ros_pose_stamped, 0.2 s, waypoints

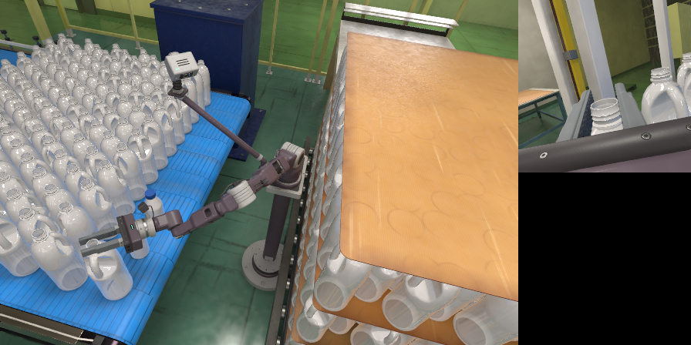R 672 -512 1092, 69 -72 10, -72 -69 0, 30. Camera 998 10 1862, -71 -10 -70, -23 97 9
pose: {position: {x: 0.6719, y: -0.5124, z: 1.0916}, orientation: {x: 0.616, y: -0.262, z: 0.684, w: 0.291}}
gripper: {position: 0.0304}

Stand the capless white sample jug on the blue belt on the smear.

pose: {position: {x: 0.6720, y: -0.5125, z: 1.0922}, orientation: {x: 0.616, y: -0.262, z: 0.683, w: 0.291}}
gripper: {position: 0.0871}
